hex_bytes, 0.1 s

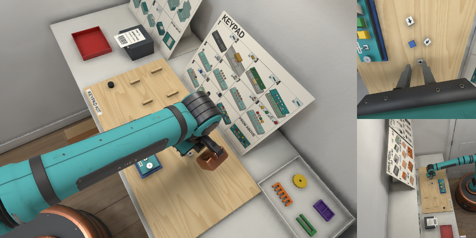R 76 643 246, 0 100 0, 74 0 67, 28. Camera 721, 6 87 48, 100 -7 0

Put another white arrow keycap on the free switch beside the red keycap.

7F480080A800800800BF7
